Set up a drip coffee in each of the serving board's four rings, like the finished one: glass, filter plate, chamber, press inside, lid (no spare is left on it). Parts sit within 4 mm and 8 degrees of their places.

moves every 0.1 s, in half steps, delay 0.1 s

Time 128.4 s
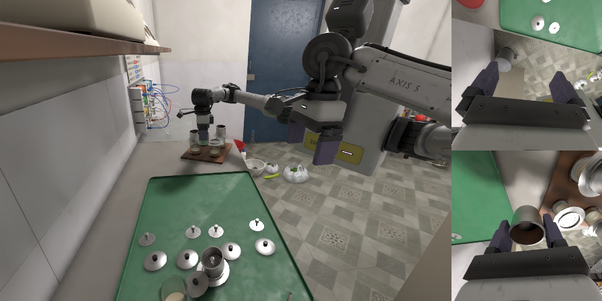C525 R477589474500600500483500599056e511551551 L545546349500600500479500598094e614524314

R541494595e603480559
R537500584
R530506570
R520516544
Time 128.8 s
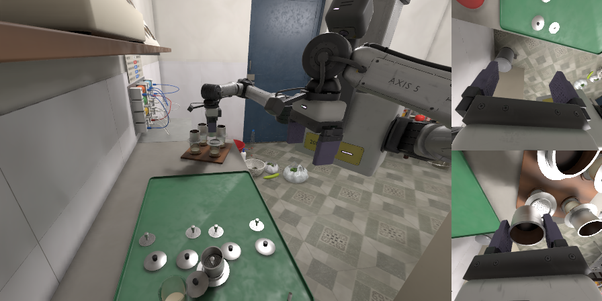C525 R486587497500600500483500599056e533546564 L545546349500600500479500598094e614524314

R510522522
R503518508
R499512502
hold
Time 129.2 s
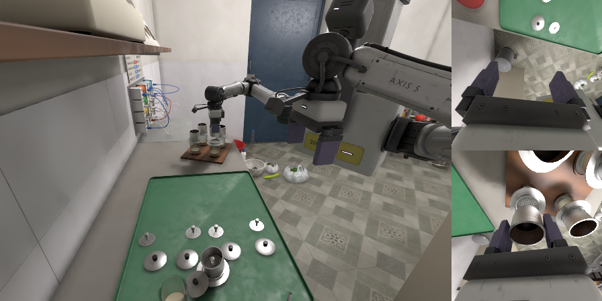C525 R489591504500600500483500599056e540545567 L545546349500600500479500598094e614524314

hold
R500500500
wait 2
R500502500
R500506500
R502510501
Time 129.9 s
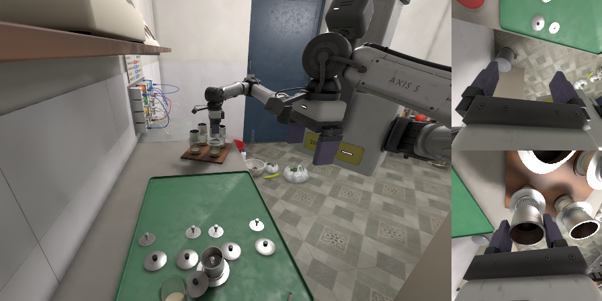C525 R489592504500600500483500599056e540545567 L545546349500600500479500598094e614524314

R502512501
R502512501
R499510502
R499510502
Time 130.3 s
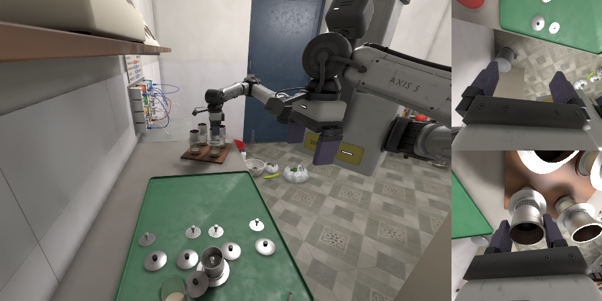C525 R489595504500600500483500599056e541544567 L545546349500600500479500598094e614524314

R502510501
R502510501
R500510500
R500510500
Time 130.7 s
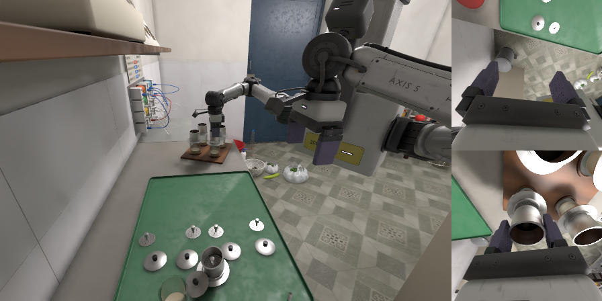C525 R490597504500600500483500599056e541544567 L545546349500600500479500598094e614524314

R500510500
R500510500
R500510500
R500510500e501508503
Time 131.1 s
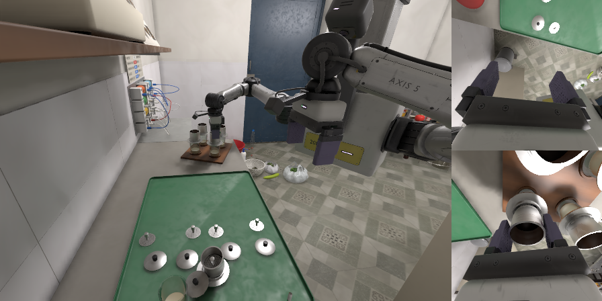C525 R490599504500600500483500599056e540544567 L545546349500600500479500598094e614524314

R500510500
R500508500
hold
hold
hold
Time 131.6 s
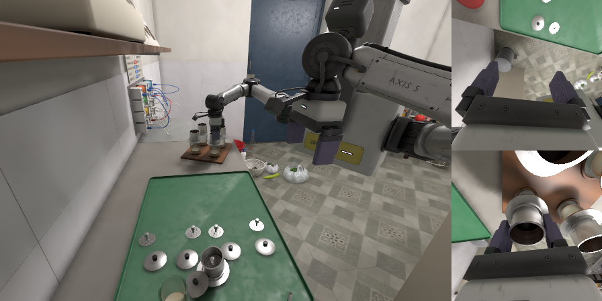C525 R489601504500600500483500599056e540545567 L545546349500600500479500598094e614524314

R500502500500500500515
hold
hold
hold
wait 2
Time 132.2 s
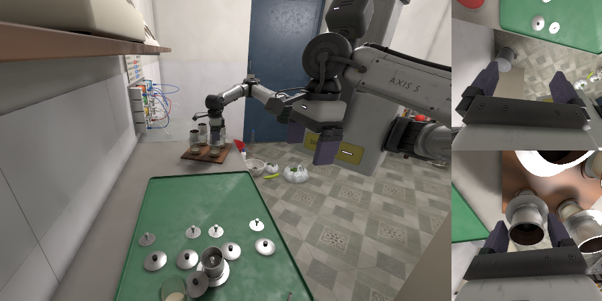C525 R489601504500600500483500599071e540545567 L545546349500600500479500598094e614524314

hold
hold
R500476500
R501454498
R499444497
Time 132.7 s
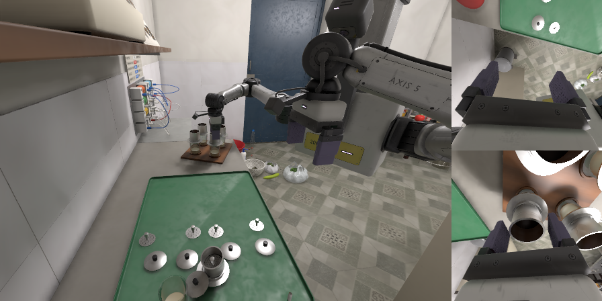C525 R490598504500600500483500599071e541545567 L545546349500600500479500598094e614524314

R499446493
R501460474
R502476452500500500460
R502490426500500500460
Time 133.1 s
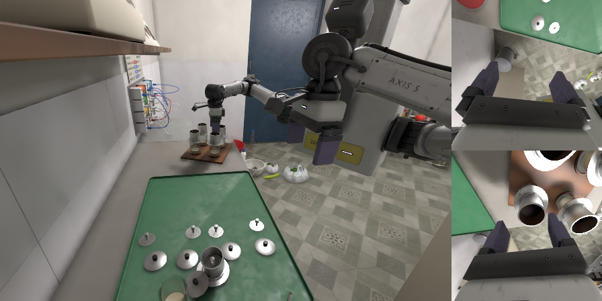C525 R490588500500600500483500599071e539544566 L545546349500600500479500598094e614524314

R501500406500500500460
R501508395
R504512394500500500462
R508514394
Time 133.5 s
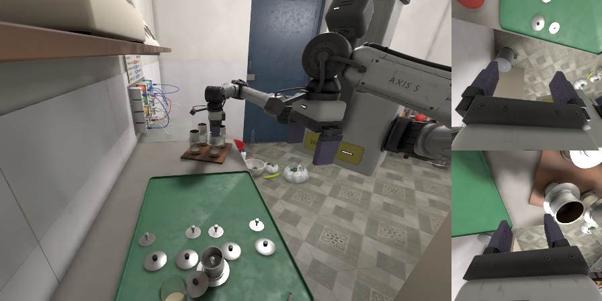C525 R490588480500600500484500599055e521547558 L545546349500600500479500598094e614524314

R509516392
R506516395
R502516393
R500518393e424532396
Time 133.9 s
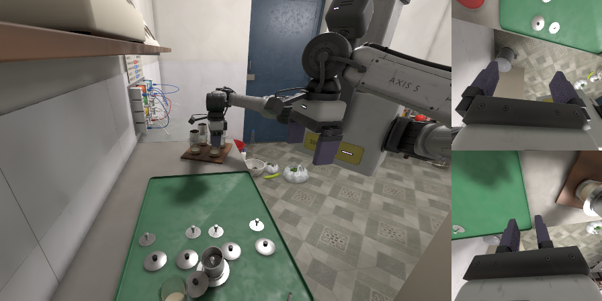C525 R492591457500600500484500599030e500555540 L545546349500600500479500598094e614524314

R500518393
R502520393
R505524392
R504524394
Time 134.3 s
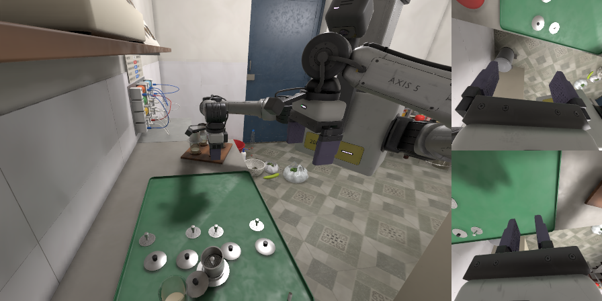C525 R493595433500600500484500599030e485563516 L545546349500600500479500598094e614524314

R501522395
R502522393
R502524393e487514393
R505526392
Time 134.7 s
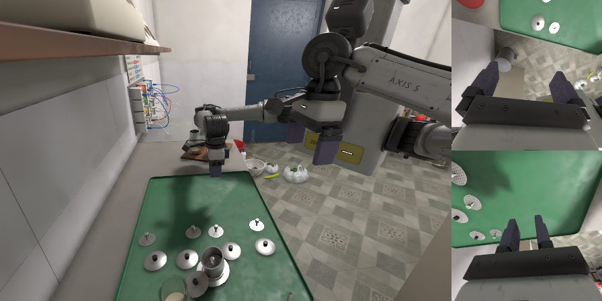C525 R494601410500600501484500599030e479569491 L545546349500600500479500598094e614524314

R505528392
R504532394
R502536398
R502538409
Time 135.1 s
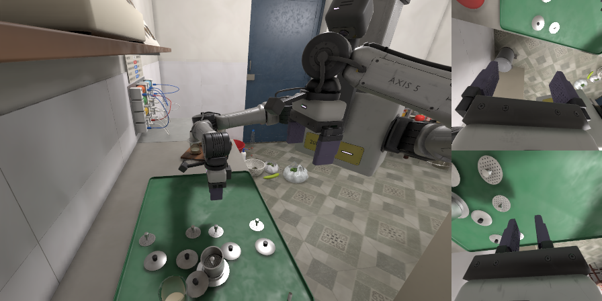C525 R495607386500600500484500599030e480572468 L545546349500600500479500598094e614524314

R501540426
R499538453
R499534478
R498524495
